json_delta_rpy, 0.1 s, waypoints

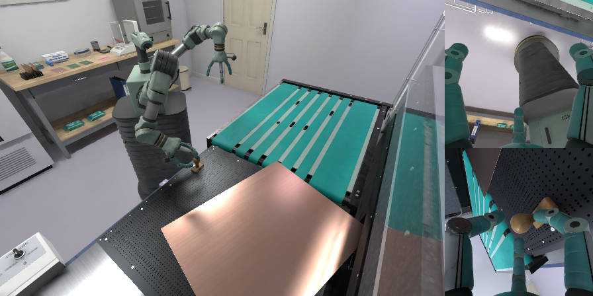R 255 -558 72, 78 -16 -60, -41 59 -70, 49, tips 0 -31 146, 28 16 146, -29 17 147. L 453 -14 235, 0 0 -100, 0 -100 0, 142, tips 0 82 147, 71 -41 147, -71 -41 147. Camera 291 -1271 717, 10 76 -64, 99 -14 -1

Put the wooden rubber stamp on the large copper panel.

{"right": {"position": {"x": 4.9, "y": -0.1, "z": -6.4}, "rotation": {"roll": 0.3, "pitch": 0.1, "yaw": -0.3}, "grip": 0.26, "thumb": {"thumb_x": 0.0, "thumb_y": 7.0, "thumb_z": -2.0}, "index": {"index_x": -8.0, "index_y": -5.0, "index_z": -3.0}, "middle": {"middle_x": 8.0, "middle_y": -5.0, "middle_z": -3.0}}, "left": {"position": {"x": -0.3, "y": 0.7, "z": 0.5}, "rotation": {"roll": -0.1, "pitch": -0.1, "yaw": 0.0}}}
